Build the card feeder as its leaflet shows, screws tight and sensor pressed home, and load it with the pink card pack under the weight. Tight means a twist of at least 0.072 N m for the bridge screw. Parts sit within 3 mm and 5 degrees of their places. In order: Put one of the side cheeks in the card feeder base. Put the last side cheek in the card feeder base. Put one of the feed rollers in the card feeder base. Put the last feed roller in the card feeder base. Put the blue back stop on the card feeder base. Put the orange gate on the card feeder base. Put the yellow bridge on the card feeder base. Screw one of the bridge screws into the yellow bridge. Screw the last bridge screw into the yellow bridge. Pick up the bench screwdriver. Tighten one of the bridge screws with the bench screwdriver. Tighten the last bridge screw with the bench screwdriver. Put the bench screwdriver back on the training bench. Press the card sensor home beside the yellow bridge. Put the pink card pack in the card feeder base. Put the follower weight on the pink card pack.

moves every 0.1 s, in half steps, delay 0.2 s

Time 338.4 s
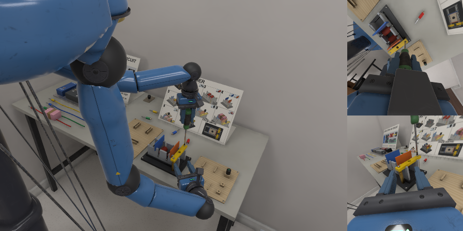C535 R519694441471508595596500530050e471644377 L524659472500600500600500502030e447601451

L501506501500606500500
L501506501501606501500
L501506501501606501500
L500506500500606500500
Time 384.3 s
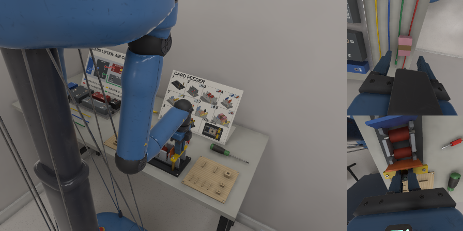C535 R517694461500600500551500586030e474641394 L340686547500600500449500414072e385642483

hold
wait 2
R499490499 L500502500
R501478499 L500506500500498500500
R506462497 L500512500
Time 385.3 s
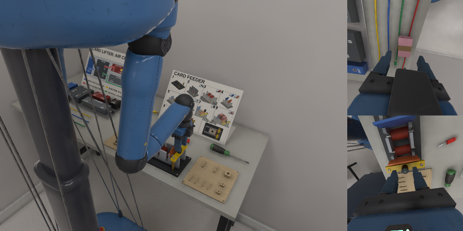C535 R520685460500600500551500586041e474641397 L340689547500600500451500413072e385642483

R597498464 L499528504500494500500
R597502458 L499528501500494500500
R591502450 L499528501501494501500
R576504434 L499528501
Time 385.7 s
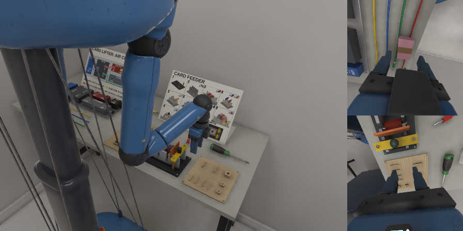C535 R540683452500600500551500586041e478643408 L339695548500600500455500411072e385642483

R561504418 L499526499500496500500
R555506409 L499524499
R555506407 L497526500
R551506405 L499526501
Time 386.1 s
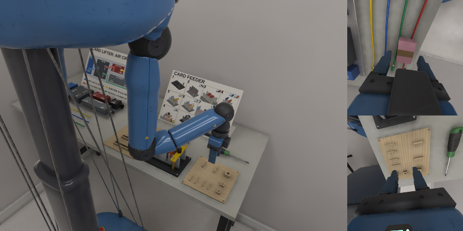C535 R556684437499600501551500586041e483644413 L339701548500600500458500409072e385642483

R549506407 L501524501
R544506419 L501522501
R536504433 L500518500
R523502454 L499512499
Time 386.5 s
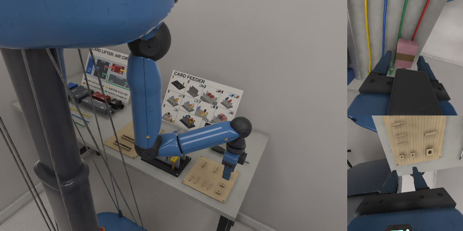C535 R567685417500600501551499586041e490644414 L339707548500600500458500409072e385642483

R513502474 L499508499
R507500490
R503500497
hold
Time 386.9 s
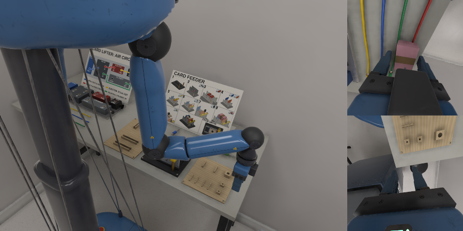C535 R571686408500600500551500586041e494644414 L339709548500600500458500409072e384642483

hold
hold
hold
hold
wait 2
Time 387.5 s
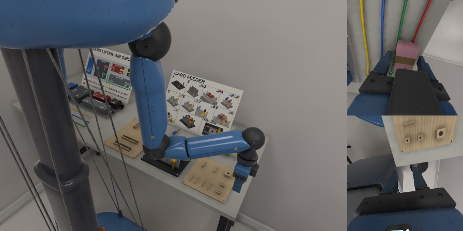C535 R572686408500600500551500586041e494644414 L339709548500600500458500409072e385642483

L500500500500500500460
L500500500500500500460
L500500500500500500460
L500500500500500500460
L500500500500500500460
L500500500500500500490
